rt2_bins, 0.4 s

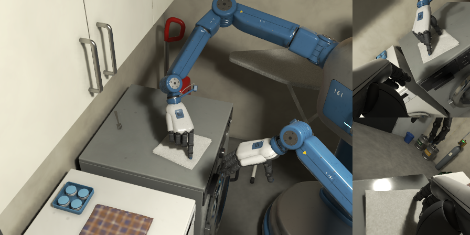R 705 -339 869, 0 0 -100, 16 99 0, 98, tips 21 -14 175, 22 148 177, 9 62 106, -15 57 94, -30 56 85. L 629 19 988, 0 -1 -100, -71 71 -1, 136, tips 21 16 175, 30 -149 177, 6 -149 178, -18 -150 173, -40 -147 146. Camera 1300 740 2044, -35 -68 -64, -89 46 0

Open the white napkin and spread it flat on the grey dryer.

0 112 131 128 128 128 161 80 128 129 128 128 128 128 128 128 128 128 128 128 128 128 128 128 128 128 128 128 128 0 128 128 128 128 128 128 128 128 128 128 128 128 128 128 128
